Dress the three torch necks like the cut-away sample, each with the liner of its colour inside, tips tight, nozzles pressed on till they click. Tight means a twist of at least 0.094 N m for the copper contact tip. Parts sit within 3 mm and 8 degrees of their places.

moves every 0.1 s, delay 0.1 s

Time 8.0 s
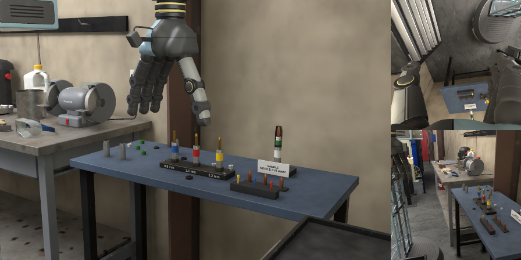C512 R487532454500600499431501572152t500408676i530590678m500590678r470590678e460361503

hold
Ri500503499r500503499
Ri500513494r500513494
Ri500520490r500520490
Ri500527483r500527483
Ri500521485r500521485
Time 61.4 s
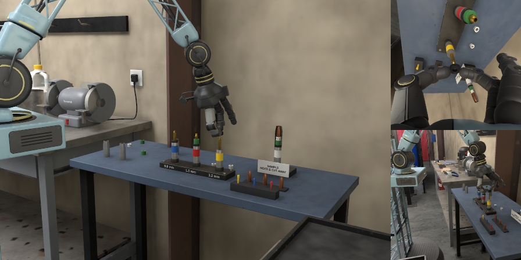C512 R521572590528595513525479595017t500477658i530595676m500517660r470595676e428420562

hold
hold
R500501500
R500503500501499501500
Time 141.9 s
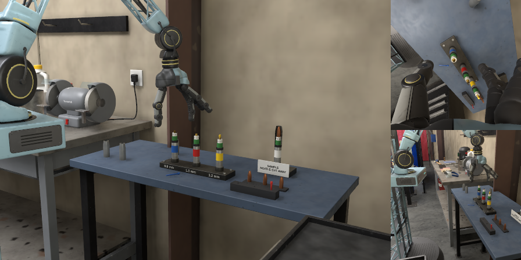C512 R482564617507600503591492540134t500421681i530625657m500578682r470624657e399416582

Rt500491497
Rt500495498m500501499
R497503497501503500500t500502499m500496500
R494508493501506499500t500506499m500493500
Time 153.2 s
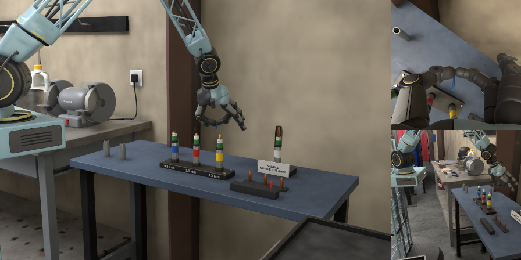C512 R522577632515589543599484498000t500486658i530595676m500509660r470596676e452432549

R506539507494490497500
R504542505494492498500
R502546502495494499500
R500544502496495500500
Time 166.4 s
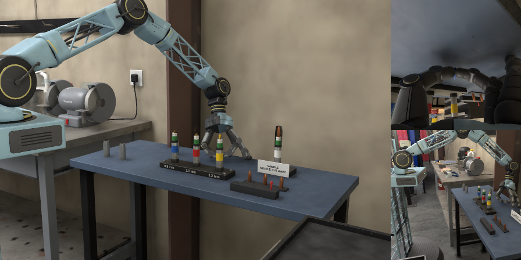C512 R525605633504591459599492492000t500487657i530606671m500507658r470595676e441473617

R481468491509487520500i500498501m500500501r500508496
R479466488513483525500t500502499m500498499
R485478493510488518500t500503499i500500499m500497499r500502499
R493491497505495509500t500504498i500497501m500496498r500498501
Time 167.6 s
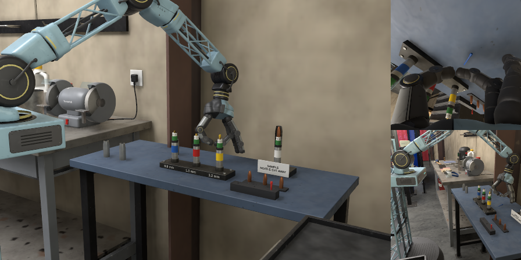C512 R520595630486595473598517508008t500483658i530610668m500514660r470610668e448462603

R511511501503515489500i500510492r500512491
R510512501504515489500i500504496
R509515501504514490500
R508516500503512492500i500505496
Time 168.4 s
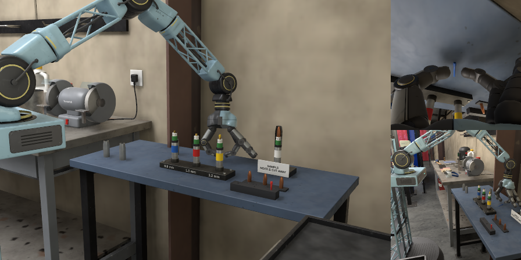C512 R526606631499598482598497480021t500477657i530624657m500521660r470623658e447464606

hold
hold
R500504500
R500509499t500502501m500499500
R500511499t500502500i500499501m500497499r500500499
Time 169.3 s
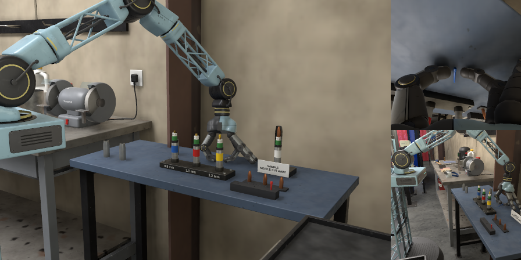C512 R526610631499598482598497480017t500478658i530625657m500519660r470621660e448467607

R500501500t500501499i500500499m500498499r500503498
Rt500503499i500498502m500496499r500499501
Ri500494505r500494505
Rt500503499i500491507m500496499r500492506
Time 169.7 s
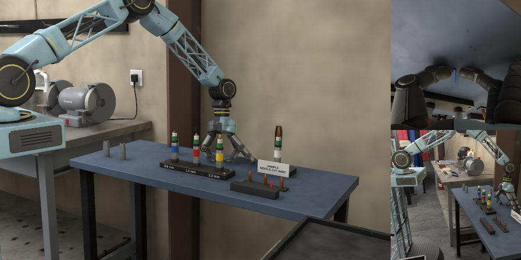C512 R526610631500598482598497480012t500480657i530621660m500515658r470621661e447466607

Rt500503499i500490508m500497499r500491507
Ri500492506r500493505
Rt500503500i500492506m500498500r500493505
Ri500490507m500498500r500496503
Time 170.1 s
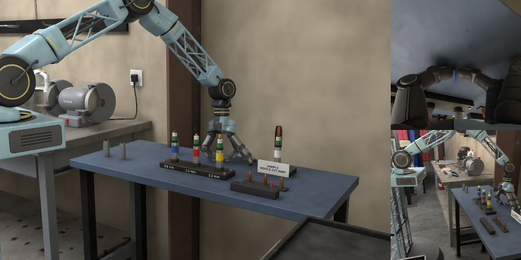C512 R526610631501598482598496480005t500483656i530617664m500511658r470610669e447466607

Rt500502500i500491507m500498500r500497502
Rt500502500m500497500r500499500
Rt500502500
Rt500502500m500498500
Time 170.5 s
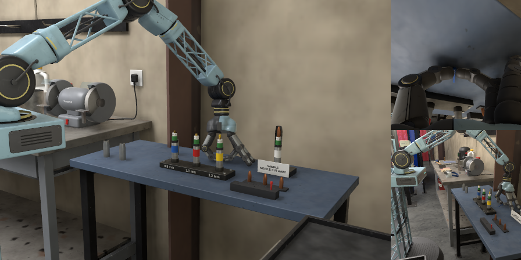C512 R526610631501598482598495480001t500485656i530615665m500509658r470604673e447466607

Rt500503500m500497500r500505497
Rm500497499
Rt500503499
Rm500496499
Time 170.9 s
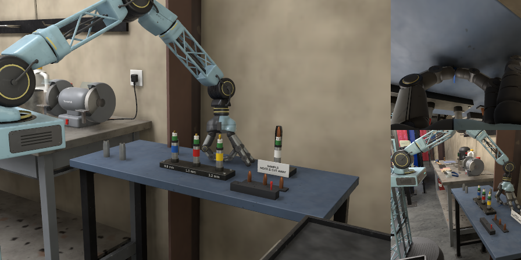C512 R526609631501598482598495480000t500486657i530615666m500509658r470606671e447466607

Rt500503499
R498504500
hold
hold
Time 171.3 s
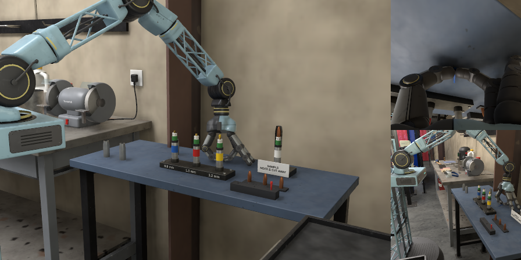C512 R526609631501598482598495480000t500486658i530614666m500509659r470608670e447466607

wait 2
R499504500t500502499i500498501m500498499
R499503500t500500499i500501500m500499500
R499502499503499502500t500499500m500501500
R500501499507499502500
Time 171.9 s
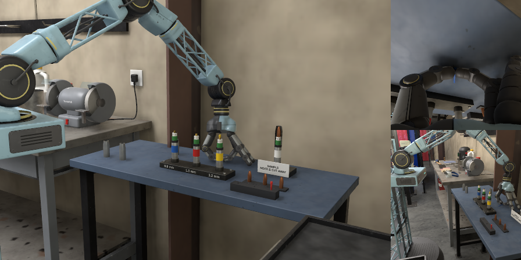C512 R526610631501599484598496480001t500485657i530617664m500509659r470608670e447465606

R501500498509500501500t500498500i500501499m500502500
R500500499508500501500t500498500i500503498m500502500
R500502500505500501500t500495500m500506500r500501499
R500503500503500501500t500494500m500508500r500507495
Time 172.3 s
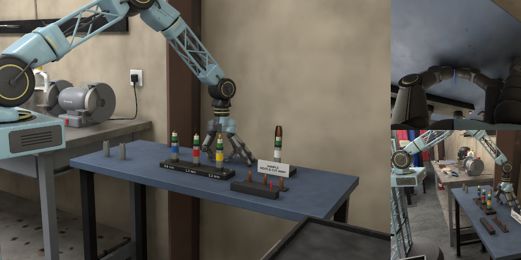C512 R526610631501600493598498480006t500483657i530619662m500512659r470609670e450461601

Ri500503498m500507501r500515488
R500503500i500504497
Rm500502501r500508493
Ri500503497r500506495
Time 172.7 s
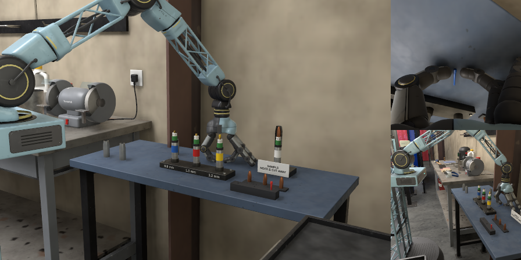C512 R526610631500600494598498480017t500479657i530623659m500519660r470620661e450462600

hold
hold
R500501499r500503497
Rt500504500m500497500
Rt500505500m500495500
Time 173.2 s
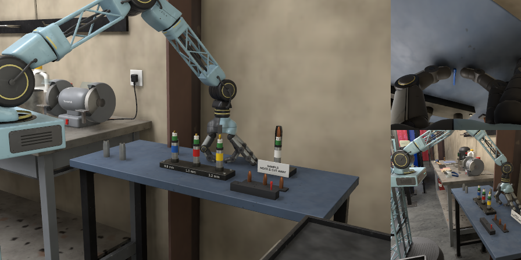C512 R526610631500600494598499480017t500478657i530624657m500519660r470623659e451462600

hold
R500501500t500503501m500496501
Rt500503501
Rt500499500m500499500
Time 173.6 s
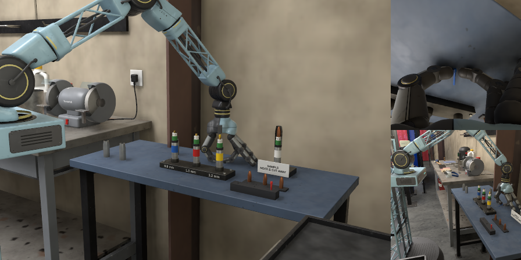C512 R526610631500600494598499480006t500484658i530624657m500513660r470621660e451462600

Rt500501499i500497503m500496498r500501499
Rt500503498i500493506m500494497r500497503
Rt500503499i500493506r500493506
Ri500492506m500497499r500492506
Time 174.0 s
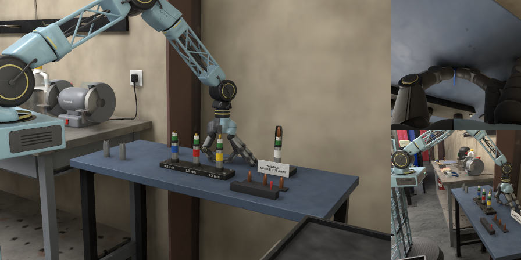C512 R526611631500600494598498480000t500485656i530621660m500509658r470618663e451462600

Ri500492506
Rt500502500i500492506m500497499
Ri500492506r500494504
Rm500498500
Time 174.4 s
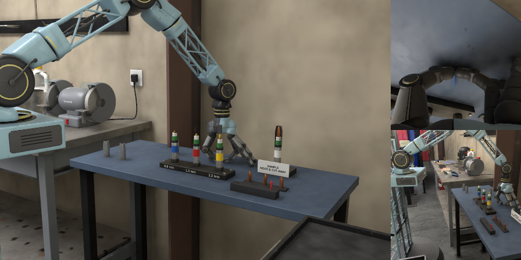C512 R527610631502600494598497480000t500486657i530617663m500509659r470613666e450461600

Rt500501500i500492506m500499500r500496502
Ri500494504r500498501
R498503500500500503500t500500501i500497502m500499500r500499500
Ri500499501m500501500r500502499
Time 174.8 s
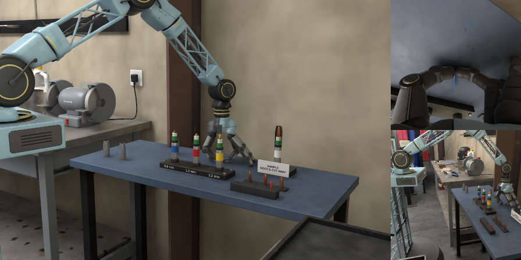C512 R526610631501600494598498480000t500486657i530617663m500509659r470613666e450461600

R499504500i500499500r500503498
Ri500500499r500504497
Rt500501499m500497499
Rt500502499i500495504m500495498r500497502
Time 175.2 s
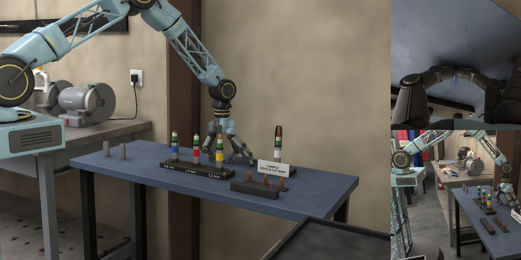C512 R526610631500600494598498480000t500486657i530619661m500510659r470617663e451462600

R500503500500500502500i500496504r500493505
Ri500495504r500492505
Ri500492506r500492505
Rt500503499r500492505
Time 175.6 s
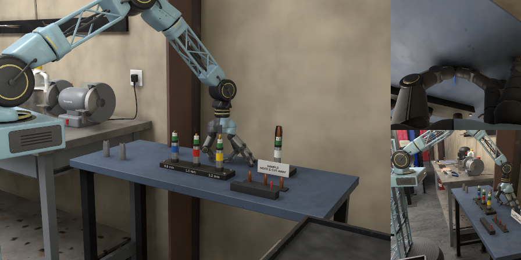C512 R527610631501600494598498480000t500486657i530617663m500509659r470613666e450462600

hold
Rt500504498i500492506m500494497r500492505
hold
R498503500
R498502500i500492505r500492505
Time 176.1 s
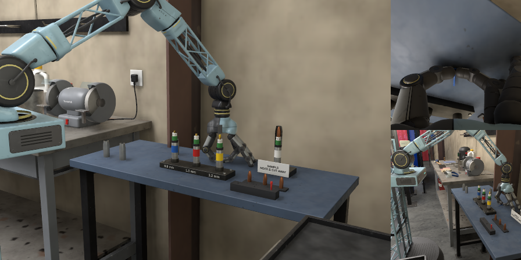C512 R527610631502600494598497480000t500486657i530616664m500509659r470611667e450462600

R498501500
R498499500
R498498500i500492505r500492505
R498496500i500492505r500492505
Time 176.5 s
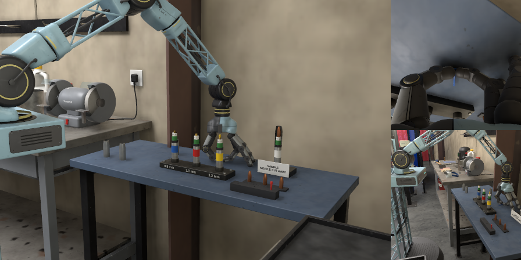C512 R526609631501600494598498480000t500486657i530612666m500509659r470607670e450461600

R499495500i500492505r500492505
R499493500i500492505r500492504
R500492500i500492505r500493503
R500494500i500492505r500495502
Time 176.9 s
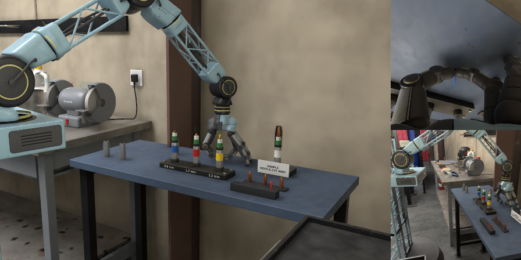C512 R526607631499600494598499480000t500486657i530603672m500509659r470598675e450460599

Ri500492504r500497502
R500499500
hold
hold
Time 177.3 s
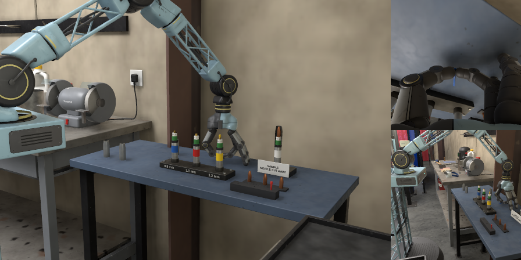C512 R526606631499600494598500480000t500486657i530596676m500509659r470595677e450459599

hold
R500492500501500500500
R500483500502501499500
R500471499505504497500
R499467498508508495500
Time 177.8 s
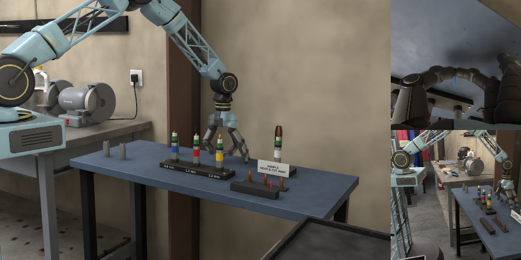C512 R526600631500600497597499478000t500486657i530596676m500509659r470595677e448454596

R500466498511512492500
R499469498512515491500
R498473499513516491500
R498476499513516492500
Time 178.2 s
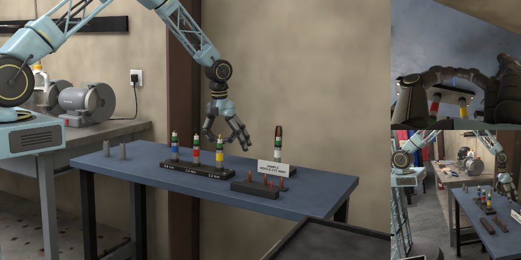C512 R526589631511599510592493462000t500486657i530596676m500509659r470595677e441440587

R498478499512516492500
R499479498511516491500
R497480499511516491500
R497481498510515491500
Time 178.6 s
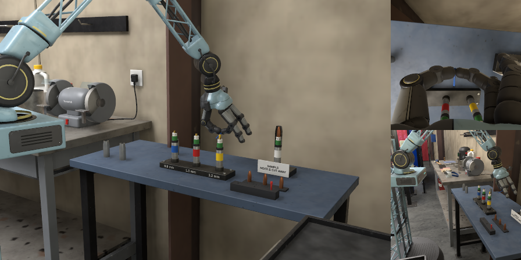C512 R526580631527594522580491441000t500486657i530596676m500509659r470595677e434431580

R497482499510515491500
R496482500509515491500
R495483499509515491500
R494483499508514491500
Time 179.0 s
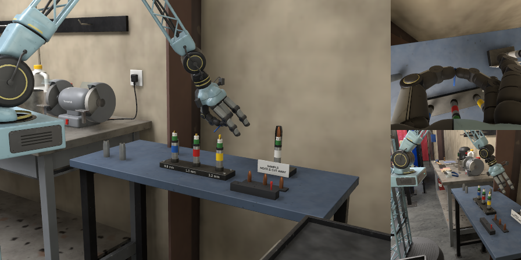C512 R524571630545585527563492422000t500486657i530596676m500509659r470595677e428425576

R494484498508514491500
R493484498508514491500
R493485498508514491500
R492486498507513491500
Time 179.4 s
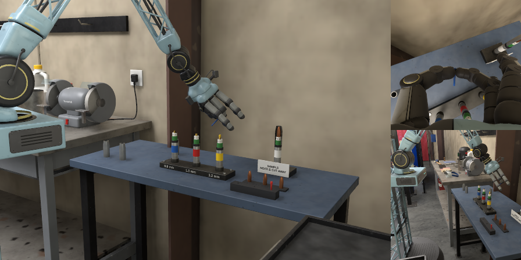C512 R522565629558577527548494412000t500486657i530596676m500509659r470595677e422421573

R491487498506513491500
R489487497506513491500
R488488497506512491500
R488489496505512491500
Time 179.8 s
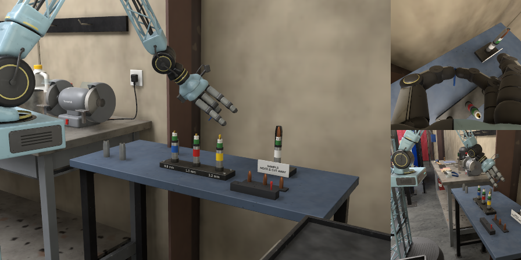C512 R519560628571567522531498405000t500486657i530596676m500509659r470595677e417418575

R488490497504512491500
R486491497504512491500
R485493496504511490500
R485494495503511490500
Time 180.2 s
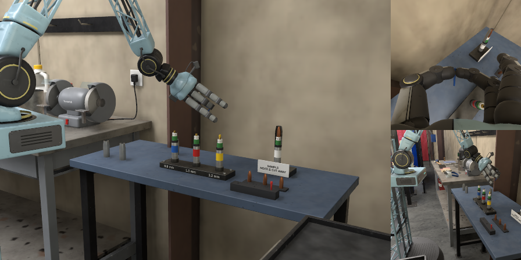C512 R514556627581557514515502401000t500486657i530596676m500509659r470595677e412418578

R484496496502511490500
R483497496502511490500
R482499496502510490500
R482500495501510490500
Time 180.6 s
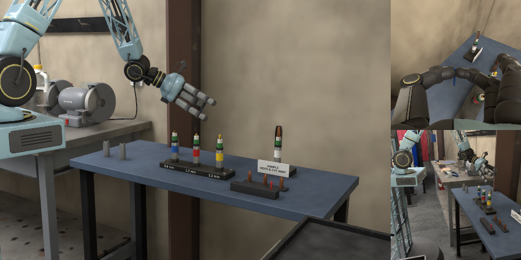C512 R508553625589545503501505400000t500486657i530596676m500509659r470595677e409420585

R481501495500510490500
R481501495499510489500
R480502495499509488500
R479503495498509488500
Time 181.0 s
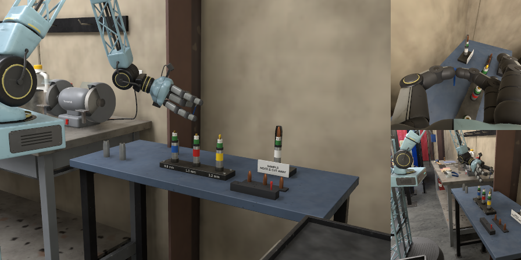C512 R500553622594532491489506401000t500486657i530596676m500509659r470595677e407426595

R478504494498508488500
R477505493497508488500
R475507492496508488500
R474509492495507488500
